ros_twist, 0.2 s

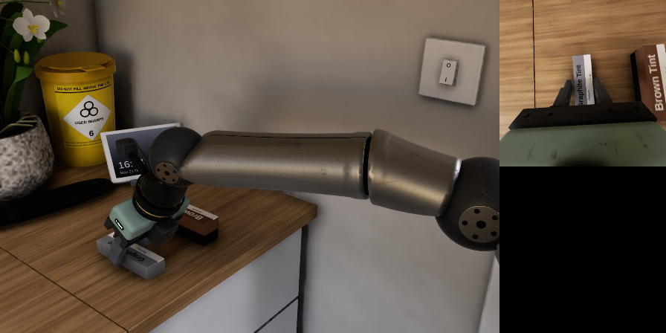R 790 207 24, 55 0 -84, 0 -100 0, 41. Camera 178 670 498, 57 -71 -41, -77 -63 1

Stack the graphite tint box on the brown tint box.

twist: {linear: {x: 0.001, y: 0.000, z: -0.004}, angular: {x: 0.00, y: 0.00, z: 0.00}}
gripper: {position: 0.028}
